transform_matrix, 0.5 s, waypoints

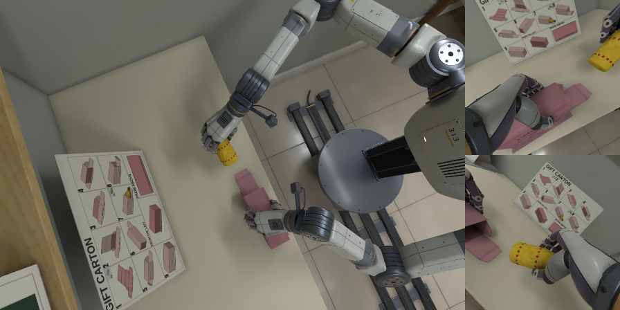R 652 -290 102, 19 17 -97, 93 29 23, 47, tips 15 16 124, 21 78 126, 4 78 125, -13 72 122, -27 74 109. L 616 -63 64, -2 -34 -94, -100 6 0, 64, tips 16 -9 125, 21 -91 128, 4 -85 126, -12 -85 122, -28 -86 109. Camera 692 -109 989, -6 -15 -99, -92 40 0
right matrix: -0.318 0.930 0.186 0.652 0.943 0.289 0.166 -0.290 0.100 0.228 -0.968 0.102; gripper: 0.047; thumb: 0.015 0.016 0.124; index: 0.021 0.078 0.126; middle: 0.004 0.078 0.125; ring: -0.013 0.072 0.122; little: -0.027 0.074 0.109
left matrix: -0.056 -0.998 -0.017 0.616 -0.937 0.058 -0.345 -0.063 0.345 -0.003 -0.938 0.064; gripper: 0.064; thumb: 0.016 -0.009 0.125; index: 0.021 -0.091 0.128; middle: 0.004 -0.085 0.126; ring: -0.012 -0.085 0.122; little: -0.028 -0.086 0.109

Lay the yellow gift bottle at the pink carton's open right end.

right matrix: -0.158 0.983 0.096 0.627 0.779 0.065 0.623 -0.208 0.606 0.173 -0.776 0.042; gripper: 0.033; thumb: 0.016 0.041 0.119; index: 0.020 0.064 0.123; middle: 0.004 0.070 0.124; ring: -0.012 0.069 0.121
left matrix: -0.056 -0.998 -0.018 0.616 -0.937 0.059 -0.345 -0.063 0.346 -0.003 -0.938 0.063; gripper: 0.049; thumb: 0.014 -0.023 0.124; middle: 0.004 -0.073 0.123
